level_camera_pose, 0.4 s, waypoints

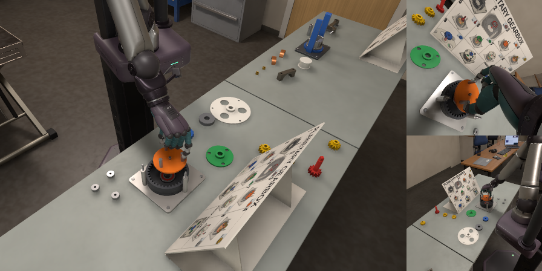R -43 609 549, -10 99 -13, 79 0 -61, 45, tips 16 6 125, 15 87 126, 6 45 63, -10 42 56, -22 41 51. Base. Camera 1518, 5 71 70, 100 -7 0
R489652387490599487579500439045t500500500i500500500m500500500r500500500l500500500 B500500500

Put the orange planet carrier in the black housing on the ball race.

R488662386489598486578500438030t501516499i501484499r500499501l501499501 B500501500
